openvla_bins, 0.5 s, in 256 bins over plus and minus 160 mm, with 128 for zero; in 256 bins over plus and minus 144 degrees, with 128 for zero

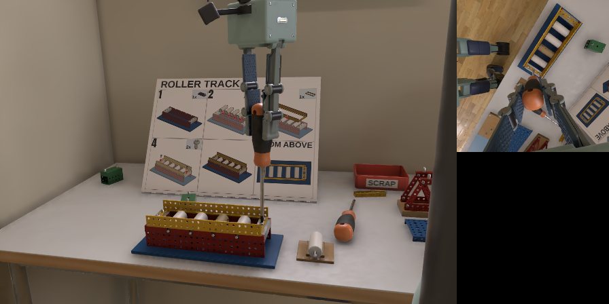R 52 -45 634, 3 97 25, -56 -19 81, 31. Base. Camera 347, -3 -97 -26

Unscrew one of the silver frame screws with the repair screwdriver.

128 122 127 127 91 118 40 128 128 128
